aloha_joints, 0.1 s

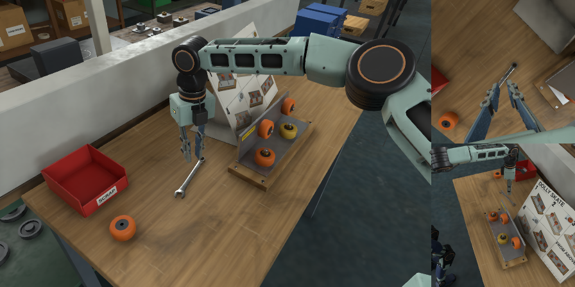R joints -127 -65 -125 56 -49 78 37, 589 -335 82, 0 0 -100, -72 -69 0, 21. Torso joints 382. Camera 408 220 615, 16 -74 -65, -97 -25 5
[-2.210, -1.133, -2.190, 0.984, -0.853, 1.368, 0.639, 0.15, 0.382]

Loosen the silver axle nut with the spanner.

[-2.214, -1.131, -2.214, 0.988, -0.836, 1.353, 0.798, 0.15, 0.381]
